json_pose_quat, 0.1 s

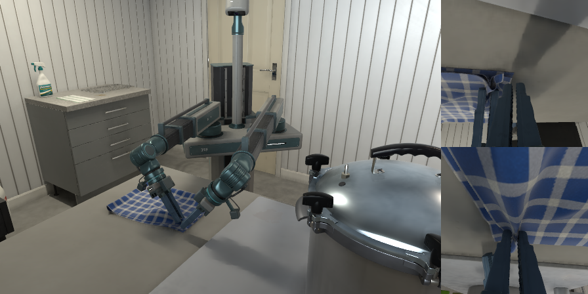R 650 -369 22, 41 42 -81, -71 70 1, 8. L 706 -353 36, -28 -59 -75, 91 -42 0, 4. Camera 1536 -403 597, -92 18 -35, 20 98 -1
{"right": {"position": [0.650, -0.369, 0.022], "rotation": [0.282, -0.367, 0.878, 0.121], "gripper": 0.008}, "left": {"position": [0.706, -0.353, 0.036], "rotation": [0.187, 0.789, 0.504, -0.297], "gripper": 0.004}}

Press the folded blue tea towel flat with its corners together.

{"right": {"rotation": [0.281, -0.367, 0.878, 0.121], "gripper": 0.000}, "left": {"position": [0.702, -0.358, 0.033], "rotation": [0.182, 0.792, 0.506, -0.288], "gripper": 0.007}}
